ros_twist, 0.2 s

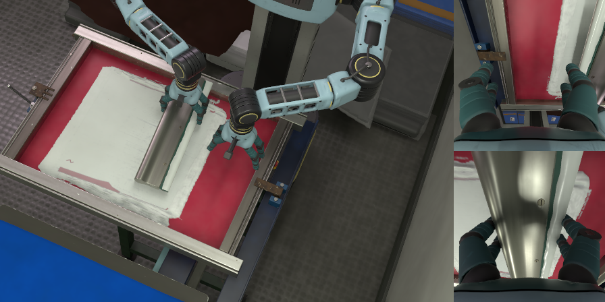R 447 -126 75, 2 -3 -100, -8 100 -3, 87, tips 19 -50 131, 19 53 131, -19 53 131, -19 -51 132. L 548 68 161, 0 0 -100, 1 -100 0, 112, tips 19 64 132, 19 -64 131, -19 -64 131, -19 64 132. Camera 1396 270 1778, -46 -12 -88, -39 92 8

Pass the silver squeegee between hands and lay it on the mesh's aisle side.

right_twist: {linear: {x: 0.045, y: -0.220, z: -0.011}, angular: {x: 0.00, y: 0.03, z: -0.13}}
right_gripper: {position: 0.072}
right_thumb: {thumb_x: 0.000, thumb_y: 0.000, thumb_z: 0.000}
right_index: {index_x: 0.000, index_y: 0.000, index_z: 0.000}
right_middle: {middle_x: 0.000, middle_y: 0.000, middle_z: 0.000}
right_ring: {ring_x: 0.000, ring_y: 0.000, ring_z: 0.000}
left_twist: {linear: {x: 0.000, y: -0.002, z: 0.000}, angular: {x: 0.00, y: 0.00, z: 0.00}}
left_gripper: {position: 0.112}
left_thumb: {thumb_x: 0.000, thumb_y: 0.000, thumb_z: 0.000}
left_index: {index_x: 0.000, index_y: 0.000, index_z: 0.000}
left_middle: {middle_x: 0.000, middle_y: 0.000, middle_z: 0.000}
left_ring: {ring_x: 0.000, ring_y: 0.000, ring_z: 0.000}
